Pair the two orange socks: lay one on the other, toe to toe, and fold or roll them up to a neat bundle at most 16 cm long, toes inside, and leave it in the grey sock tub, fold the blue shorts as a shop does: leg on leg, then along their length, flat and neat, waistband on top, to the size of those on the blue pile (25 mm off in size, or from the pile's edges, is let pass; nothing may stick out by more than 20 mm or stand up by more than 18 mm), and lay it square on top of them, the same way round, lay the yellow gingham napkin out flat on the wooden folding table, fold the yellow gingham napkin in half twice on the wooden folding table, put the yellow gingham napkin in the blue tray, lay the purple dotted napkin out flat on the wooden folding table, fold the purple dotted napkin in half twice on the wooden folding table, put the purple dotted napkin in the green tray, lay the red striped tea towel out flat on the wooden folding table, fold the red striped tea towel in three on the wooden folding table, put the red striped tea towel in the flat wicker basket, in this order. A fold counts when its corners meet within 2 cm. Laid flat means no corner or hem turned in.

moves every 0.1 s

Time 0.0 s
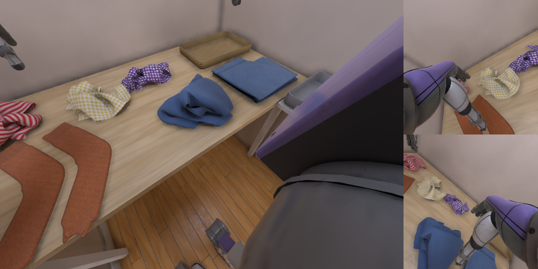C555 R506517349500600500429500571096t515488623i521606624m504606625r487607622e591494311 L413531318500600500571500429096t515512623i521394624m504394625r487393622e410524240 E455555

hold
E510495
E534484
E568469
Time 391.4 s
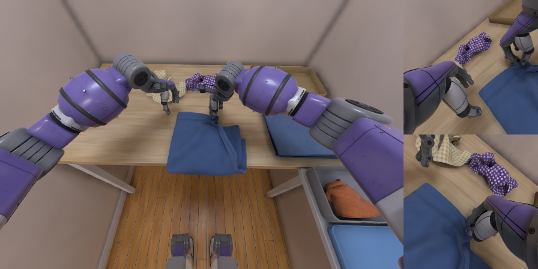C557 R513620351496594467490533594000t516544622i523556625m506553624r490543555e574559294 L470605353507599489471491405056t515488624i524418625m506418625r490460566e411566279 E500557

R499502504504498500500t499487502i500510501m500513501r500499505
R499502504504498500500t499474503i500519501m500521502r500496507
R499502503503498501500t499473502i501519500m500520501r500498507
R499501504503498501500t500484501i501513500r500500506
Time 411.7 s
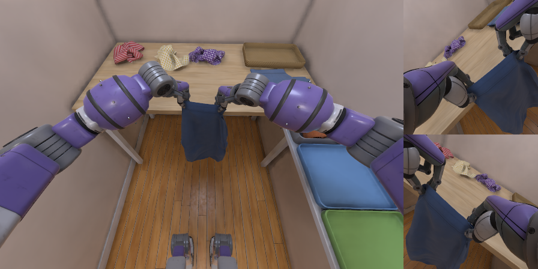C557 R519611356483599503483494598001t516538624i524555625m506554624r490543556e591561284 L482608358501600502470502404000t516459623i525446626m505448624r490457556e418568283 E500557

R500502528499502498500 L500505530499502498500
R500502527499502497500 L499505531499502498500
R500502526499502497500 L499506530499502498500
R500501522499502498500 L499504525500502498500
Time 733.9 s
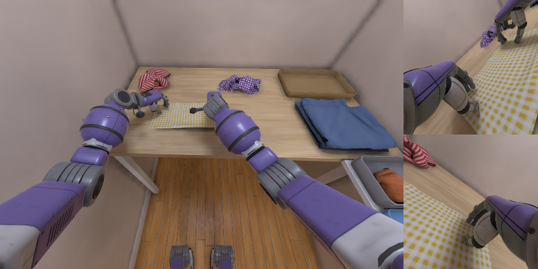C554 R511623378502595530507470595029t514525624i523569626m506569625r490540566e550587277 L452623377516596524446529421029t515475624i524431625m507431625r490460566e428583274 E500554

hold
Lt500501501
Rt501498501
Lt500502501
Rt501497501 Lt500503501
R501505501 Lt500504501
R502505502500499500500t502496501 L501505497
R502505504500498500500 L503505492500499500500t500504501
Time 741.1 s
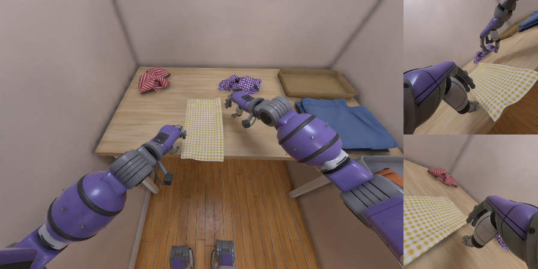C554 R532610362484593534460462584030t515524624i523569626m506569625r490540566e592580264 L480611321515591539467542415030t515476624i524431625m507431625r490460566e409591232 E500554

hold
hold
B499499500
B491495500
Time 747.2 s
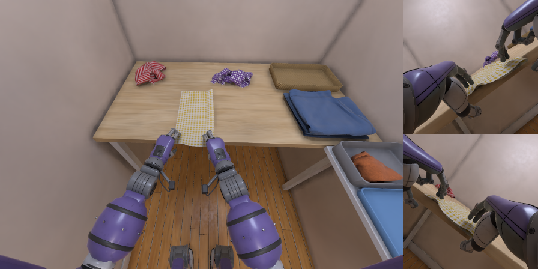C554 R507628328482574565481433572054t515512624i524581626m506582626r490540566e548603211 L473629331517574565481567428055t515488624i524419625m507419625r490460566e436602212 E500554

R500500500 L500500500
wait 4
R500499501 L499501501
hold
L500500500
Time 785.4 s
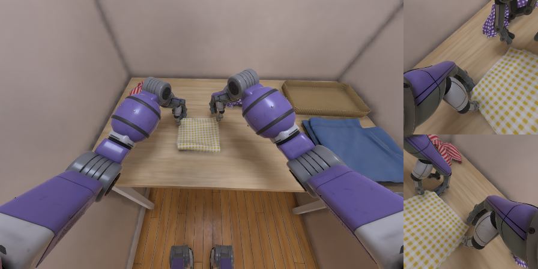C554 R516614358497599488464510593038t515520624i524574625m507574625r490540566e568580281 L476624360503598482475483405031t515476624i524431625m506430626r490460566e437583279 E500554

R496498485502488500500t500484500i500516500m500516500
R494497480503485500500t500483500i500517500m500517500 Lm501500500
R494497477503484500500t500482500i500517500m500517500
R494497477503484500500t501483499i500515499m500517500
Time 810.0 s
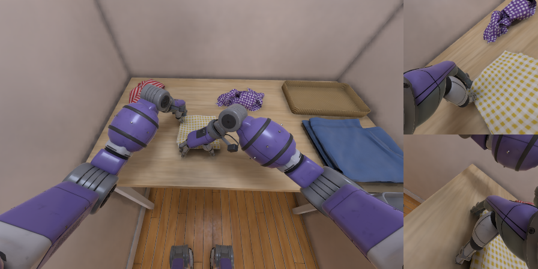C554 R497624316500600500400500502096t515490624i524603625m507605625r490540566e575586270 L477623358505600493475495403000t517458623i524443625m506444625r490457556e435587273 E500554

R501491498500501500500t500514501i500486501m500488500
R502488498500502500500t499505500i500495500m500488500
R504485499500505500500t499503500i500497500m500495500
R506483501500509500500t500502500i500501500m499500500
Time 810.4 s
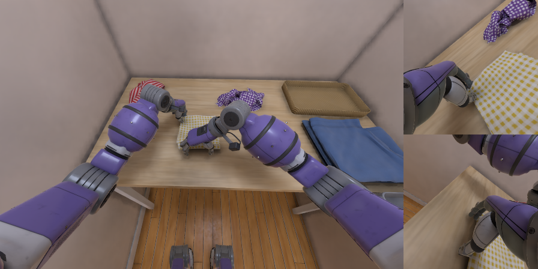C554 R498619315500600500400500506073t515503624i524591625m507591625r490540566e577585270 L477623358505600493475495403000t517458623i524443625m506444625r490457556e435587273 E500554

R509483505500513500500t500507500i500498500m499500500r500500499
R511484509499515500500t500501500i500499500m500498500r500500499
R512488513499516500500t500503500i500498500
R512491518499517501500t500497500i500499500r500500501
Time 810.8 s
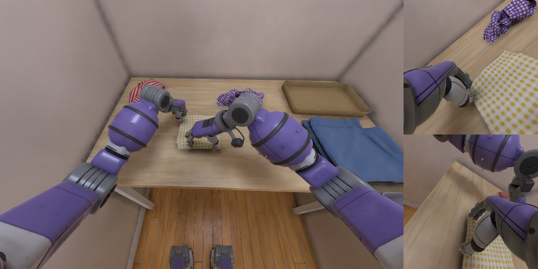C554 R502612319500600499404500527068t515507624i524589625m506590625r490540565e580584270 L477623358506600493475495403000t517458623i524443625m506444625r490457556e435587273 E500554

R512495521499517501500i500500499m500499500r500500501
R513498524499517500500i500501500
R513499525499517500500t500499500i500501500
R512498524499517501500
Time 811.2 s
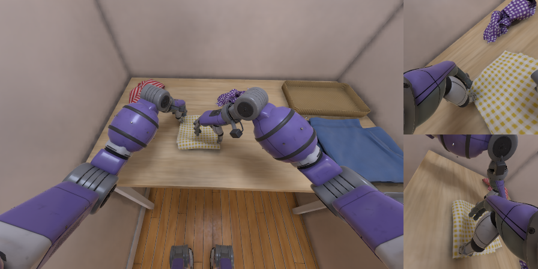C554 R507611329498600497414500551070t515504624i524590625m506590625r490540566e581584270 L477623358505600493475495403000t517458623i524443625m506444625r490457556e435587273 E500554

R511498523499516501500
R511499524499516500500
R510500523499516500500
R509501523500517500500
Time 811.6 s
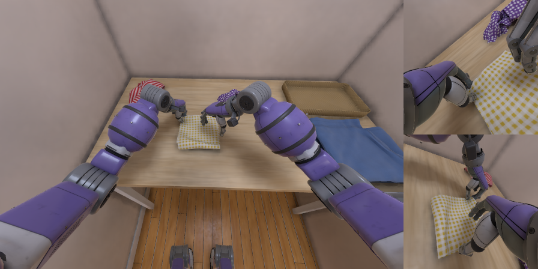C554 R512611339497600496429501570070t515504624i524590625m506590625r490540566e579583272 L477623358505600493475495403000t517458623i524443625m506444625r490457556e435587273 E500554

R507503524500517500500
R505506525499517500500
R504508525499516500500
R502509525499516500500
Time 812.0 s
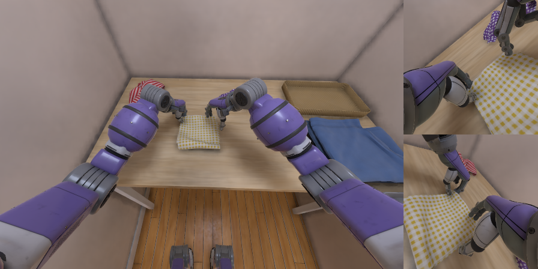C554 R514613349495600495448502586070t515504624i524590625m506590625r490540566e574583274 L477623358505600493475495403000t517458623i524443625m506444625r490457556e435587273 E500554

R501509524499517500500
R501509524499516500500
R501507520500513500500
R501505514500510500500
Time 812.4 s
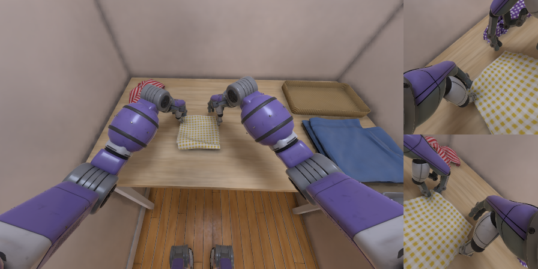C554 R515617359494600494469504595070t515504624i524590625m506590625r490540566e567583278 L477623358505600493475495403000t517458623i524443625m506444625r490457556e435587273 E500554

R501502507
R500501502
hold
R500500499500500499500
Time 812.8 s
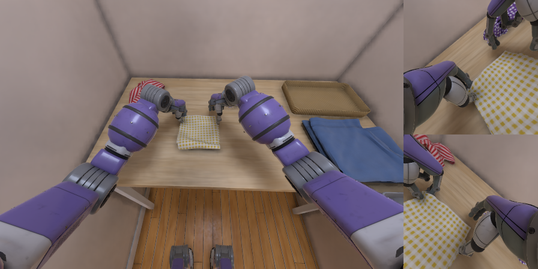C554 R515617361494600495473503596070t515504624i524590625m506590625r490540566e565583279 L477623358505600493475495403000t517458623i524443625m506444625r490457556e435587273 E500554

R500500500
hold
hold
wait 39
L500498499
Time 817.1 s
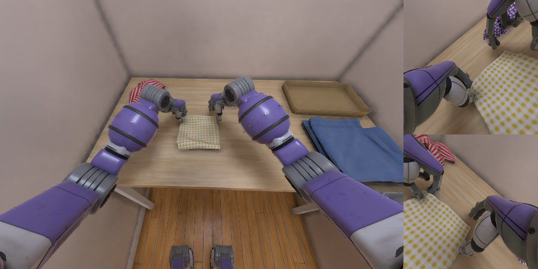C554 R515617361494600495473504596070t515504624i524590625m506590625r490540566e565583279 L477623358505600493475495403000t517458623i524443625m506444625r490457556e435587273 E500554

L500496497
L500494495
L500492494
L500491494
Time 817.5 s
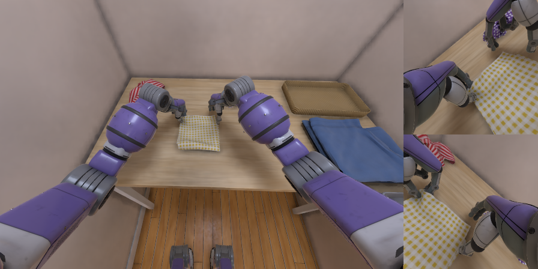C554 R515617361494600495473504596070t515504624i524590625m506590625r490540566e565583279 L477621357505600493475495403000t517458623i524443625m506444625r490457556e434587272 E500554

L500491495
L500492494
L500492493
L499493493
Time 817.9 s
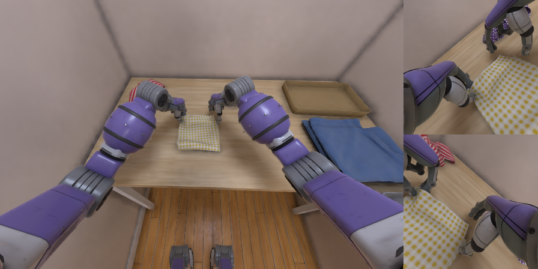C554 R515617361494600495473504596070t515504624i524590625m506590625r490540566e565583279 L478617354505600493475495403000t517458623i524443625m506444625r490457556e433587271 E500554

L500493493
L501493492
L500493492
L500494495
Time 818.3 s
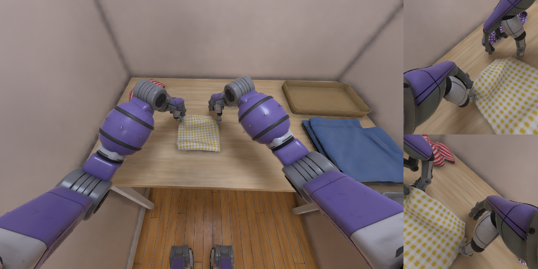C554 R515617361494600495473504596070t515504624i524590625m506590625r490540566e565583279 L477614351505600493475495403000t517458623i524443625m506444625r490457556e431588270 E500554

L500496496
L500498498
hold
hold
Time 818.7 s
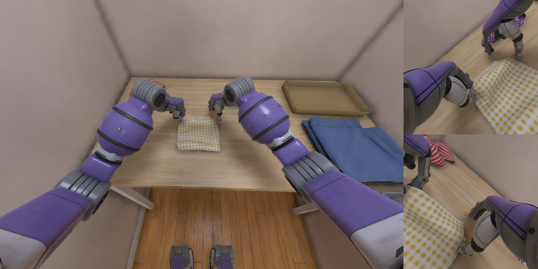C554 R515617361494600495473504596070t515504624i524590625m506590625r490540566e565583279 L477613350505600493475495403000t517458623i524443625m506444625r490457556e431588270 E500554

hold
hold
hold
hold
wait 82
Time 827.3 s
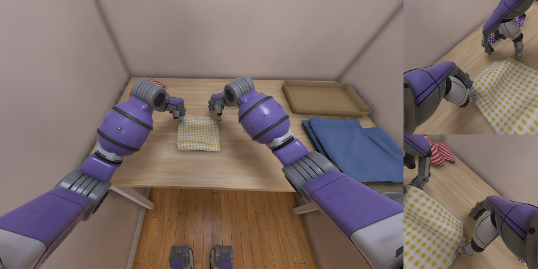C554 R515617361494600495473504596070t515504624i524590625m506590625r490540566e565583279 L477613350505600493475495403000t517458623i524443625m506444625r490457556e431588270 E500554

hold
hold
hold
hold
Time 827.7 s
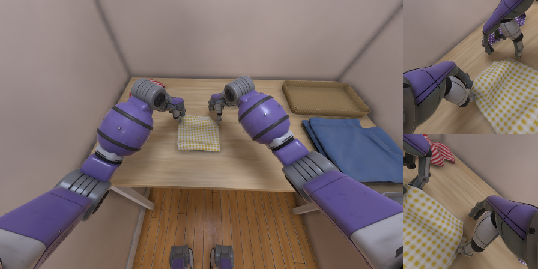C554 R515617361494600495473504596070t515504624i524590625m506590625r490540566e565583279 L477613350505600493475495403000t517458623i524443625m506444625r490457556e431588270 E500554

hold
hold
hold
hold
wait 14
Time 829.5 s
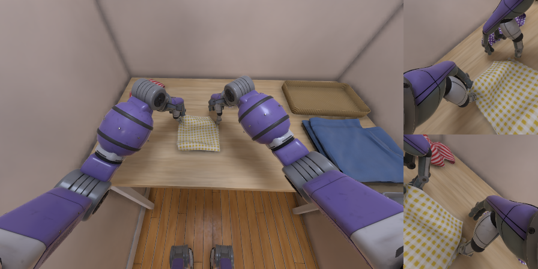C554 R515617361494600495473504596070t515504624i524590625m506590625r490540566e565583279 L477613350505600493475495403000t517458623i524443625m506444625r490457556e431588270 E500554

hold
hold
hold
hold
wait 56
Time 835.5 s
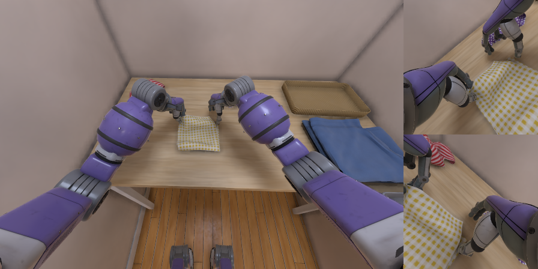C554 R515617361494600495473504596070t515504624i524590625m506590625r490540566e565583279 L477613350505600493475495403000t517458623i524443625m506444625r490457556e431588270 E500554

R496504500
R492507501499500499500
R491508501498500498500
R491507502498500498500
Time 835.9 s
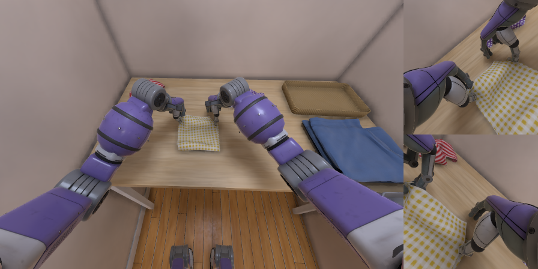C554 R512620361496600493473506596070t515504624i524590625m506590625r490540566e563582280 L477613350505600493475495403000t517458623i524443625m506444625r490457556e431588270 E500554

R495507501
R498506500
R500507499
R500506499
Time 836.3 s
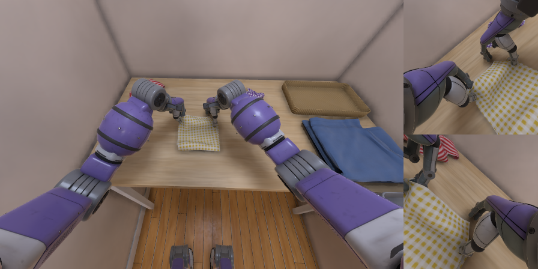C554 R511623361497600492473507596070t515504624i524590625m506590625r490540566e561583280 L477613350505600493475495403000t517458623i524443625m506444625r490457556e431588270 E500554

R500506499
R500506499
hold
R500503499499500500500
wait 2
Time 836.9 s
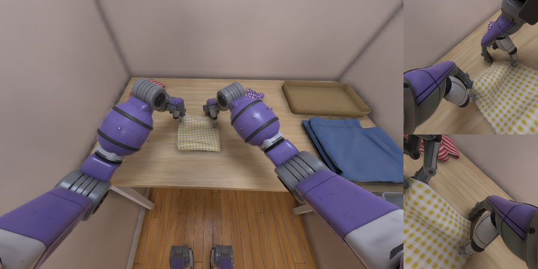C554 R511624361497600493473506596070t515504624i524590625m506589625r490540566e561583280 L477613350505600493475495403000t517458623i524443625m506444625r490457556e431588270 E500554

hold
R500502498t500503500i500496500m500497500
R501502496498500500500t500509500i500490500m500491500
R501502495t500512500i500487500m500488500
R501502495498500499500t500511500i500489500m500488500
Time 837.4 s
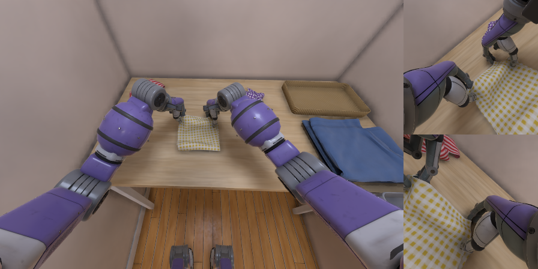C554 R511624360497600492473507596050t515514625i524578625m506580625r490540566e561584279 L477613350505600493475495403000t517458623i524443625m506444625r490457556e431588270 E500554

R501502495498500499500t500503500i500495500m500495500
R501501496498500500500t500502500i500498500m500496500
R501501496498500500500t500499500m500500501
R501501496498500500500t501507499i500496500m500496500r500500499
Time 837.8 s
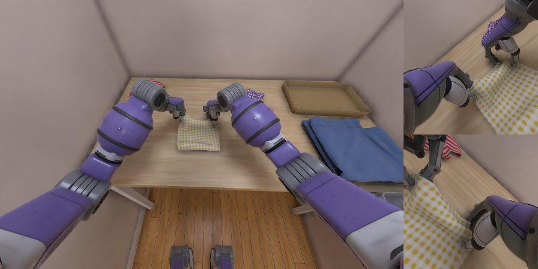C554 R512624358497599490473509596044t515517625i524575625m506576625r490540566e562584279 L477613350505600493475495403000t517458623i524443625m506444625r490457556e431588270 E500554

Rt501516498i499491499m500493499r500500497
Rt501519496i499490498m500490498
Rt500511498i499492499r500500497
Rt500502500i500496500m500496500r500500497
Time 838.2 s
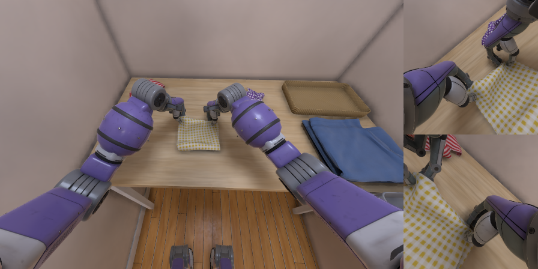C554 R512625358497599489473510596016t516534622i523564624m506566623r490540563e562584278 L477613350505600493475495403000t517458623i524443625m506444625r490457556e431588270 E500554

Rt500497502m500499501r500500497
Rt500496501m500499501r500500497
Rr500501498
Rt500498501
Rt500498501i501500501r500501501
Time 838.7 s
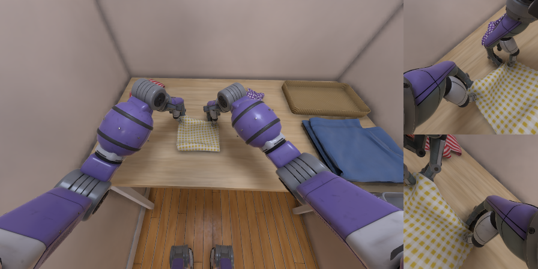C554 R512624358497599489473510596020t516529624i523563625m506565624r490541559e562584279 L477613350505600493475495403000t517458623i524443625m506444625r490457556e431588270 E500554

Rm500500501r500500502
Rr500500503
Ri500499500
Rm500499500r500499502
Rr500499502
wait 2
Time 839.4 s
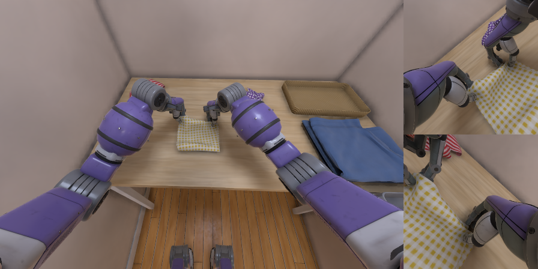C554 R512624358497599489473510596020t516528624i524562625m506564625r490540564e562584279 L477613350505600493475495403000t517458623i524443625m506444625r490457556e431588270 E500554

Rr500500501
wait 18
R500500499502500500500
R500500499505500501500t500504499i500497499m500498499
R500500499506500502500t500511497i499494498m500495498r500500498e508504493
